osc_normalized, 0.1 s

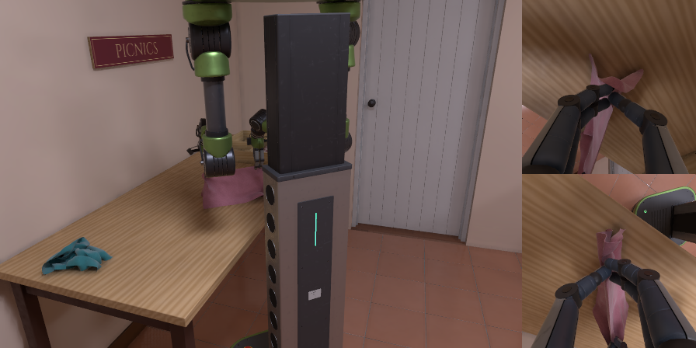R 450 -58 160, 3 0 -100, -99 12 -3, 0, tips 0 -5 145, 12 2 146, -12 6 147. L 482 165 149, 3 0 -100, 100 1 3, 0, tips 0 8 144, 12 -4 147, -12 -4 146. Base. Camera -1118 542 726, 88 -34 -34, -38 -93 -3

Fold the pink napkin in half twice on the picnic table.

[0.031, -0.011, 0.041, -0.005, -0.008, 0.013, 1.00, 0.000, 0.000, 0.000, 0.000, 0.000, 0.000, 0.000, 0.000, 0.000, 0.016, -0.010, 0.048, 0.000, -0.015, 0.005, 1.00, 0.000, 0.000, 0.000, 0.000, 0.000, 0.000, 0.000, 0.000, 0.000, 0.000, 0.000, 0.000]
